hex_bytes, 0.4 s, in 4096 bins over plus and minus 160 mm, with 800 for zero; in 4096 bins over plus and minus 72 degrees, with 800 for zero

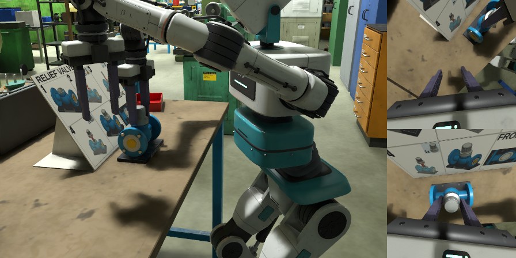R -169 352 1055, 0 100 0, 44 0 90, 54. L -223 261 830, 0 100 0, 82 0 58, 60. Base. Camera 463, -1 35 94, 100 2 0

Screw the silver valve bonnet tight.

80A7FF8038007FFD07A8B80080080080080080087E800800800
